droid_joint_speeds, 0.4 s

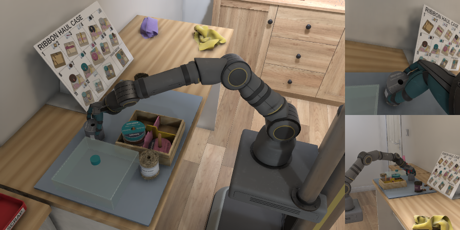R joints -10 38 21 68 -49 45 93, 653 203 69, 25 34 -91, 81 -59 0, 40, tips 13 3 105, 12 73 106, 5 37 55. Torso joints 386. Base. Camera 180 770 749, 24 -70 -67, -95 -32 0

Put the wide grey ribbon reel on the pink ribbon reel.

[0.04, -0.63, 0.07, 0.40, 0.21, 0.25, 0.01, 0.69, 0.000, 0.000, 0.000, 0.000, 0.000, 0.000, 0.000, 0.000, -0.004, 0.000, 0.000, 0.000, 0.000]
